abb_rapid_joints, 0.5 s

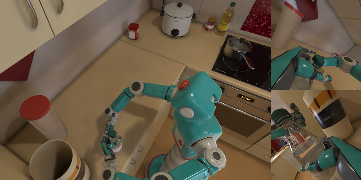R joints 82 44 -109 70 23 57 144, 389 -67 113, -42 91 0, 91 42 0, 57, tips 7 -3 82, 14 64 83, 3 64 83, -8 65 81, -19 68 68. L joints 101 18 -119 61 31 60 157, 385 -58 210, -68 -73 0, -73 68 0, 42, tips 10 5 82, 9 -66 82, 4 -29 48, -7 -27 42, -14 -26 38. Torso joints 394. Camera 369 265 933, -15 -59 -79, -97 25 0
T_ROB_R: MoveAbsJ [81.8,44.1,-109.5,69.7,22.5,56.7,144.1], vmax, fine, tool0;
T_ROB_R: g_MoveTo 57.4;
T_ROB_R: Set_thumb [7.5,-2.9,81.9];
T_ROB_R: Set_index [14.0,64.5,83.1];
T_ROB_R: Set_middle [2.8,64.3,83.3];
T_ROB_R: Set_ring [-7.6,64.7,80.6];
T_ROB_R: Set_little [-18.6,68.2,67.7];
T_ROB_L: MoveAbsJ [100.8,18.4,-118.9,60.7,31.0,60.5,157.3], vmax, fine, tool0;
T_ROB_L: g_MoveTo 42.2;
T_ROB_L: Set_thumb [9.6,4.6,81.8];
T_ROB_L: Set_index [9.5,-66.3,82.5];
T_ROB_L: Set_middle [4.0,-28.6,48.5];
T_ROB_L: Set_ring [-6.7,-26.9,42.4];
T_ROB_L: Set_little [-13.8,-25.5,38.2];
Set_torso [393.5];

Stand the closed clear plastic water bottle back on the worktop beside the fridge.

T_ROB_R: MoveAbsJ [81.6,43.9,-109.4,69.6,22.5,56.7,144.1], vmax, fine, tool0;
T_ROB_R: g_MoveTo 42.5;
T_ROB_R: Set_thumb [12.6,48.1,68.9];
T_ROB_R: Set_index [13.1,37.3,82.2];
T_ROB_R: Set_middle [3.0,43.7,80.8];
T_ROB_R: Set_ring [-7.5,53.7,81.6];
T_ROB_R: Set_little [-18.6,68.3,67.6];
T_ROB_L: MoveAbsJ [102.1,27.3,-119.1,66.8,31.0,57.7,156.0], vmax, fine, tool0;
T_ROB_L: g_MoveTo 41.8;
T_ROB_L: Set_thumb [9.7,4.4,81.8];
T_ROB_L: Set_index [9.3,-66.4,82.0];
T_ROB_L: Set_middle [4.0,-28.4,48.7];
T_ROB_L: Set_ring [-6.7,-27.1,42.6];
T_ROB_L: Set_little [-13.5,-26.1,39.5];
